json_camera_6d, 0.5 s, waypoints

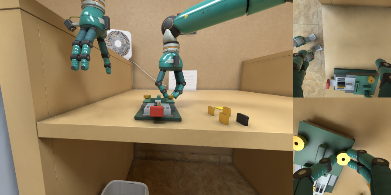R 88 -13 448, 0 99 14, 96 -4 28, 17, tips 0 -18 145, 12 17 147, -12 17 146. L -143 -86 342, 0 99 14, 12 -14 98, 126, tips 0 75 145, 12 -74 147, -12 -74 147. Head -18 8. Camera 964, 0 -99 -14
{"right": {"position": [0.088, -0.013, 0.448], "rotation": [-0.285, -0.133, 0.949, 0.958, -0.042, 0.282], "gripper": 0.017, "thumb": [0.000, -0.018, 0.145], "index": [0.012, 0.017, 0.147], "middle": [-0.012, 0.017, 0.146]}, "left": {"position": [-0.143, -0.086, 0.342], "rotation": [-0.993, -0.013, 0.121, 0.121, -0.139, 0.983], "gripper": 0.126, "thumb": [0.000, 0.075, 0.145], "index": [0.012, -0.074, 0.147], "middle": [-0.012, -0.074, 0.147]}, "head": [-0.319, 0.141]}

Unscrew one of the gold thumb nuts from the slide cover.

{"right": {"position": [0.090, -0.013, 0.446], "rotation": [-0.969, -0.033, 0.244, 0.246, -0.138, 0.959], "gripper": 0.003, "thumb": [0.000, -0.004, 0.139], "index": [0.012, 0.005, 0.142], "middle": [-0.012, 0.007, 0.142]}, "left": {"position": [-0.143, -0.086, 0.342], "rotation": [-0.993, -0.013, 0.121, 0.122, -0.138, 0.983], "gripper": 0.126, "thumb": [0.000, 0.075, 0.145], "index": [0.012, -0.074, 0.147], "middle": [-0.012, -0.074, 0.147]}, "head": [-0.319, 0.141]}
